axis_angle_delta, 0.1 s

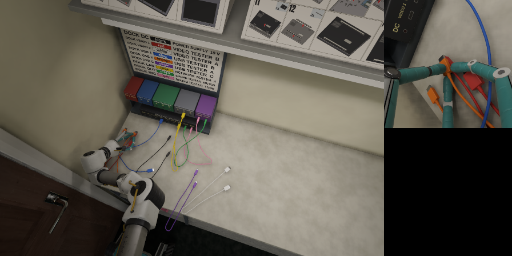R 677 164 19, 78 -9 -62, -61 7 -79, 10, tips 0 -10 200, 11 5 200, -11 7 199. Base. Camera 300 -313 1097, 44 15 -88, 34 -94 1

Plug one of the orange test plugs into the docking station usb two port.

position: 0.0 0.0 0.1; gripper: 0.9; thumb: 0.0 0.4 -0.1; index: -0.3 0.0 -0.1; middle: 0.2 -0.1 -0.1
base: 0.0 0.0 0.0
